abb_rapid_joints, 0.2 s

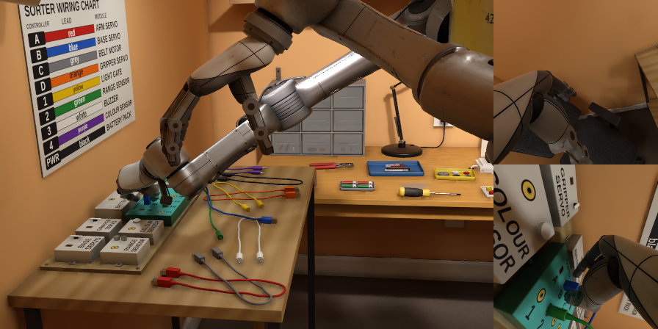R joints 49 37 -62 67 9 -92 46, 728 -431 57, -28 -71 -64, 94 -33 -4, 13, tips 15 32 134, 16 76 135, 7 46 75, -11 45 69. L joints 60 59 -42 124 56 -95 67, 638 219 337, 0 0 -100, -100 0 0, 104, tips 9 10 133, 25 -112 135, 6 -113 135, -11 -113 131. Torso joints 759. Base. Camera 757 989 545, -19 -94 -28, -98 21 -4
T_ROB_R: MoveAbsJ [48.7,36.9,-62.0,67.1,8.8,-91.7,45.7], vmax, fine, tool0;
T_ROB_R: g_MoveTo 13.1;
T_ROB_R: Set_thumb [15.4,31.5,134.4];
T_ROB_R: Set_index [15.8,75.6,135.0];
T_ROB_R: Set_middle [7.2,46.1,75.4];
T_ROB_R: Set_ring [-11.2,44.7,69.2];
T_ROB_L: MoveAbsJ [60.4,59.1,-41.8,124.2,55.6,-94.9,66.9], vmax, fine, tool0;
T_ROB_L: g_MoveTo 103.7;
T_ROB_L: Set_thumb [8.8,9.9,133.1];
T_ROB_L: Set_index [24.9,-112.5,134.8];
T_ROB_L: Set_middle [6.5,-112.6,135.3];
T_ROB_L: Set_ring [-11.4,-113.3,131.3];
Set_torso [759.2];
Set_base [0.0,0.0,0.0];

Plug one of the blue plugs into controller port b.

T_ROB_R: MoveAbsJ [50.6,37.7,-60.4,70.6,9.7,-95.9,43.5], vmax, fine, tool0;
T_ROB_R: g_MoveTo 11.8;
T_ROB_R: Set_thumb [16.0,31.6,134.5];
T_ROB_R: Set_index [16.3,71.4,135.5];
T_ROB_R: Set_middle [7.1,47.0,80.4];
T_ROB_R: Set_ring [-11.2,43.3,70.8];
T_ROB_L: MoveAbsJ [60.4,59.1,-41.7,124.4,55.6,-95.0,67.0], vmax, fine, tool0;
Set_base [-0.1,-0.1,0.0];
